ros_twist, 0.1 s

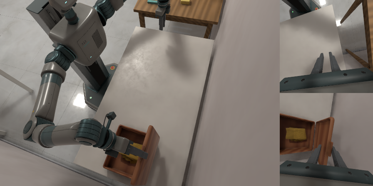R 752 -432 302, 56 11 -82, 81 16 57, 45. L 434 368 134, 1 -7 -100, -9 99 -7, 24. Base. Camera 858 -447 1042, -30 31 -90, 85 51 -11

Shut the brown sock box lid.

right_twist: {linear: {x: -0.086, y: -0.018, z: -0.014}, angular: {x: 0.03, y: -0.11, z: -0.02}}
right_gripper: {position: 0.044}
left_twist: {linear: {x: 0.000, y: 0.000, z: 0.000}, angular: {x: 0.00, y: 0.00, z: 0.00}}
left_gripper: {position: 0.024}
cmd_vel: {linear: {x: 0.000, y: 0.000}, angular: {z: 0.00}}
